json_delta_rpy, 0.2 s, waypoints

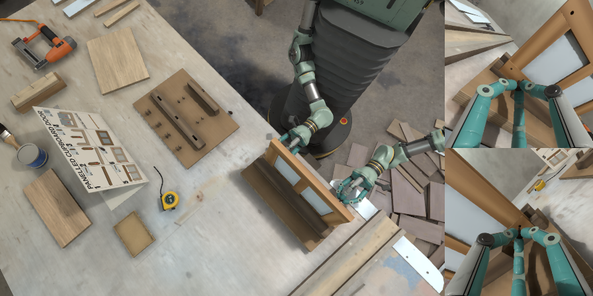R 587 11 91, 97 -24 -7, -13 -22 -97, 7, tips 0 -10 146, 11 6 146, -10 6 146. L 606 292 106, 97 -25 -6, 0 -25 97, 7, tips 0 11 146, 11 -6 146, -10 -5 146. Base. Camera 983 67 1157, -25 -23 -94, -58 81 -4

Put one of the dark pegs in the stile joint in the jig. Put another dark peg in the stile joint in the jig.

{"right": {"position": {"x": -0.2, "y": 0.2, "z": -0.9}, "rotation": {"roll": 0.0, "pitch": 0.2, "yaw": 0.0}, "grip": 0.00, "thumb": {"thumb_x": 1.0, "thumb_y": 15.2, "thumb_z": -8.2}, "index": {"index_x": -18.0, "index_y": -11.0, "index_z": -12.0}, "middle": {"middle_x": 17.8, "middle_y": -10.0, "middle_z": -11.9}}, "left": {"position": {"x": 36.9, "y": 7.0, "z": -10.1}, "rotation": {"roll": 0.1, "pitch": 0.3, "yaw": 0.2}, "grip": 0.00, "thumb": {"thumb_x": 0.0, "thumb_y": -13.1, "thumb_z": -7.1}, "index": {"index_x": -17.6, "index_y": 10.1, "index_z": -11.8}, "middle": {"middle_x": 18.8, "middle_y": 10.4, "middle_z": -12.8}}}
